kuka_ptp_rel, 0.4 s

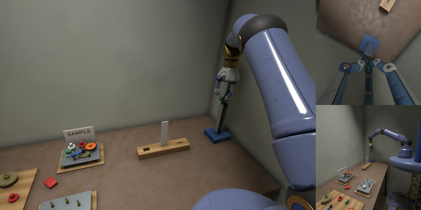R joints -1 53 -24 57 18 77 -32, 637 -110 218, -7 -1 -100, 97 22 -7, 0, tips 0 -10 147, 6 4 146, -5 5 146. Torso joints 592. Base. Camera -51 249 586, 87 -7 -50, -7 -100 2

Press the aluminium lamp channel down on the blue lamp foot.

PTP_REL {A1 0.04, A2 0.57, A3 0.18, A4 0.25, A5 0.08, A6 -0.81, A7 -0.02}
GRIP(0.0)
